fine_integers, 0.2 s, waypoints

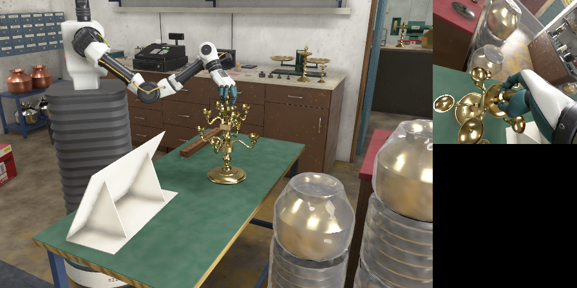R 565 -443 337, 0 0 -100, 47 -88 0, 19, tips 13 29 124, 23 62 125, 11 65 125, -10 41 57, -21 40 52. Base. Camera 198 -1879 740, 20 91 -37, 98 -22 -1
56495,-44348,33741,-30463,-7558,56,1941,1341,2888,12386,2333,6184,12483,1140,6474,12489,-1024,4120,5705,-2138,4022,5172,0,0,0

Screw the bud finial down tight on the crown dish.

56474,-44405,33721,-31024,-4657,71,430,2092,7064,10209,2018,4213,11666,531,4151,11386,-1045,4138,5670,-2114,4069,5127,3,-6,-1
